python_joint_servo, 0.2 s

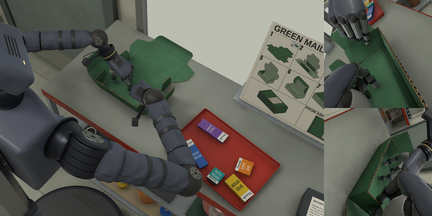R joints 40 44 -62 111 55 -49 -38, 488 -88 53, 43 -2 -90, 6 100 0, 0, tips 16 38 124, 17 49 125, 6 45 62, -10 43 56, -22 42 51. L joints 53 30 -69 81 87 -59 -51, 520 51 17, 2 -1 -100, -2 100 -1, 34, tips 15 -13 124, 14 -80 125, 6 -44 72, -10 -40 64, -21 -40 58. Torso joints 736. Base. Camera -230 -676 1370, 46 32 -83, 58 -81 1
right.servo_j([0.698, 0.772, -1.080, 1.946, 0.961, -0.851, -0.656])
right.gripper.move(0.000)
right.move_thumb(0.016, 0.038, 0.124)
right.move_index(0.017, 0.049, 0.125)
right.move_middle(0.006, 0.045, 0.062)
right.move_ring(-0.010, 0.043, 0.056)
right.move_little(-0.022, 0.042, 0.051)
left.servo_j([0.924, 0.518, -1.212, 1.418, 1.514, -1.023, -0.896])
left.gripper.move(0.034)
left.move_thumb(0.015, -0.013, 0.124)
left.move_index(0.014, -0.080, 0.125)
left.move_middle(0.006, -0.044, 0.072)
left.move_ring(-0.010, -0.040, 0.064)
left.move_little(-0.021, -0.040, 0.058)
torso.move(0.736)
base.move(0.000, 0.000, 0.000)

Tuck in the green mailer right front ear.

right.servo_j([0.683, 0.796, -1.073, 2.014, 0.934, -0.876, -0.609])
right.move_thumb(0.017, 0.062, 0.114)
right.move_index(0.022, 0.024, 0.112)
right.move_middle(0.006, 0.045, 0.063)
right.move_little(-0.021, 0.042, 0.052)
left.servo_j([0.900, 0.504, -1.221, 1.369, 1.521, -1.015, -0.941])
left.gripper.move(0.032)
left.move_thumb(0.015, -0.014, 0.124)
left.move_index(0.015, -0.080, 0.126)
torso.move(0.734)
